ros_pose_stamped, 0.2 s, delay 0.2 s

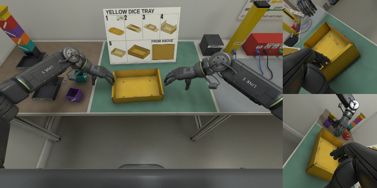R 482 -160 929, 3 14 -99, 21 97 14, 81, tips 13 -10 103, 18 89 104, 4 89 106, -11 90 102, -23 87 86. L 537 195 875, 0 0 -100, -7 100 0, 81, tips 12 10 103, 18 -89 104, 3 -89 105, -10 -91 103, -24 -88 86. Base. Head 0 57. Camera 124 0 1425, 54 0 -84, 0 -100 0
right_pose: {position: {x: 0.4824, y: -0.1595, z: 0.9290}, orientation: {x: 0.104, y: 0.992, z: 0.071, w: 0.007}}
right_gripper: {position: 0.0806}
right_thumb: {thumb_x: 0.0126, thumb_y: -0.0101, thumb_z: 0.1030}
right_index: {index_x: 0.0181, index_y: 0.0892, index_z: 0.1042}
right_middle: {middle_x: 0.0036, middle_y: 0.0894, middle_z: 0.1057}
right_ring: {ring_x: -0.0108, ring_y: 0.0903, ring_z: 0.1024}
right_little: {little_x: -0.0231, little_y: 0.0874, little_z: 0.0856}
left_pose: {position: {x: 0.5373, y: 0.1948, z: 0.8755}, orientation: {x: 0.034, y: -0.999, z: -0.002, w: 0.000}}
left_gripper: {position: 0.0806}
left_thumb: {thumb_x: 0.0122, thumb_y: 0.0103, thumb_z: 0.1033}
left_index: {index_x: 0.0180, index_y: -0.0886, index_z: 0.1044}
left_middle: {middle_x: 0.0029, middle_y: -0.0891, middle_z: 0.1054}
left_ring: {ring_x: -0.0104, ring_y: -0.0906, ring_z: 0.1025}
left_little: {little_x: -0.0237, little_y: -0.0878, little_z: 0.0858}
base: {forward: 0.0000, left: 0.0000, turn_left: 0.000}
head: {pan: -0.001, tilt: 1.001}

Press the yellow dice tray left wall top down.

right_pose: {position: {x: 0.4821, y: -0.1596, z: 0.9291}, orientation: {x: 0.104, y: 0.992, z: 0.071, w: 0.007}}
right_thumb: {thumb_x: 0.0126, thumb_y: -0.0102, thumb_z: 0.1030}
right_index: {index_x: 0.0180, index_y: 0.0892, index_z: 0.1044}
right_middle: {middle_x: 0.0036, middle_y: 0.0896, middle_z: 0.1057}
right_ring: {ring_x: -0.0108, ring_y: 0.0905, ring_z: 0.1024}
left_pose: {position: {x: 0.5382, y: 0.1948, z: 0.8653}, orientation: {x: 0.034, y: -0.999, z: -0.002, w: 0.000}}
left_thumb: {thumb_x: 0.0123, thumb_y: 0.0105, thumb_z: 0.1035}
left_index: {index_x: 0.0180, index_y: -0.0896, index_z: 0.1044}
left_middle: {middle_x: 0.0030, middle_y: -0.0893, middle_z: 0.1054}
left_ring: {ring_x: -0.0103, ring_y: -0.0906, ring_z: 0.1026}
left_little: {little_x: -0.0240, little_y: -0.0883, little_z: 0.0857}
base: {forward: 0.0001, left: 0.0000, turn_left: 0.000}
head: {pan: 0.000, tilt: 1.001}
